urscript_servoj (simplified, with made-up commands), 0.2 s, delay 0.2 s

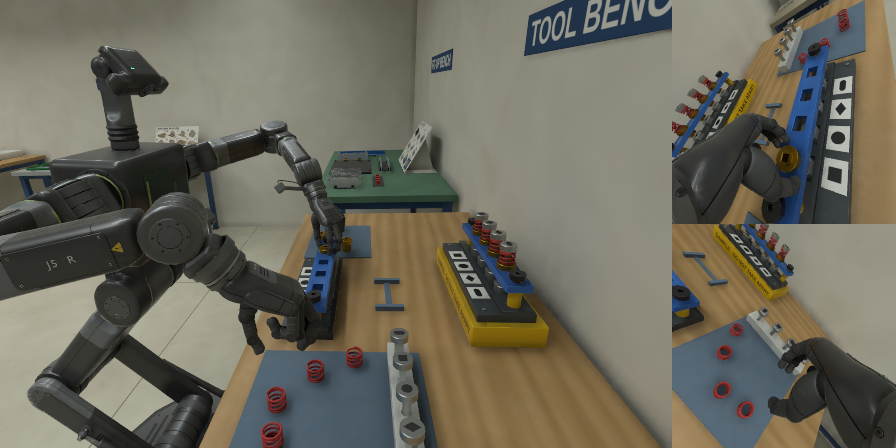R joints 117 84 -106 103 93 -60 1, 463 -425 1020, 0 0 -100, 95 30 0, 44, tips 15 17 124, 24 76 125, 7 76 125, -10 40 67, -22 40 59. L joints 105 45 -111 111 83 -39 20, 468 95 938, -1 -2 -100, -64 77 -1, 51, tips 15 -13 124, 24 -79 125, 6 -80 125, -10 -41 64, -21 -39 58. Torso joints 280. Base. Camera 591 -853 1359, -9 93 -35, 100 8 -4
right: servoj([2.0392, 1.4619, -1.8443, 1.7900, 1.6306, -1.0544, 0.0242])
right: rq_move(138)
right: set_thumb([0.015, 0.017, 0.124])
right: set_index([0.024, 0.076, 0.125])
right: set_middle([0.007, 0.076, 0.125])
right: set_ring([-0.010, 0.040, 0.067])
right: set_little([-0.022, 0.040, 0.059])
left: servoj([1.8389, 0.7917, -1.9346, 1.9305, 1.4547, -0.6860, 0.3407])
left: rq_move(119)
left: set_thumb([0.015, -0.013, 0.124])
left: set_index([0.024, -0.079, 0.125])
left: set_middle([0.006, -0.080, 0.125])
left: set_ring([-0.010, -0.041, 0.064])
left: set_little([-0.021, -0.039, 0.058])
set_torso([0.280])
set_base([0.000, 0.000, 0.0000])

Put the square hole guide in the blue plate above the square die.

right: set_thumb([0.016, 0.017, 0.124])
right: set_middle([0.007, 0.077, 0.125])
right: set_ring([-0.010, 0.041, 0.067])
right: set_little([-0.021, 0.040, 0.059])
left: servoj([1.8714, 0.8121, -1.9118, 1.9396, 1.5094, -0.7221, 0.3083])
left: rq_move(121)
left: set_index([0.024, -0.080, 0.125])
left: set_ring([-0.010, -0.040, 0.065])
left: set_little([-0.021, -0.039, 0.059])
set_base([0.000, 0.000, -0.0001])
